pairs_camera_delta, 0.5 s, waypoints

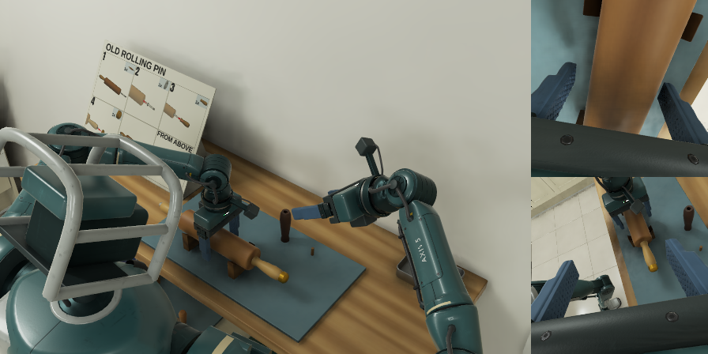R 93 49 1158, -63 13 76, 71 -30 64, 88. L -103 152 1476, 1 77 63, -63 50 -60, 84. Base. Camera 1957, -1 -78 -63

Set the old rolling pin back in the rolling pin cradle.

R: position x=+0 y=+0 z=+0 | L: position x=-2 y=-38 z=-31 grip=+14 | base forward=+0 left=+0 turn_left=+0.0
